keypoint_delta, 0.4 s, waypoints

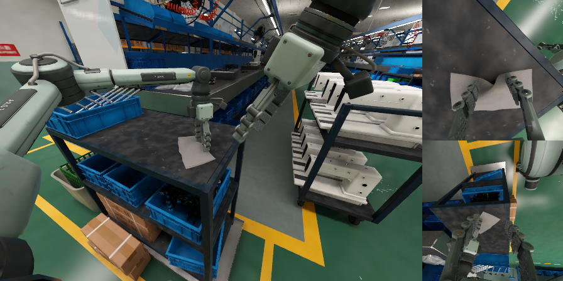R 85 130 271, -29 91 29, -70 0 -71, 61. L -34 290 474, 0 100 -1, 46 0 -89, 58. Camera 1175, 0 51 86, 100 0 0

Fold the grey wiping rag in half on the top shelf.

R500500500500501500500500500 L500507500501501500501501500
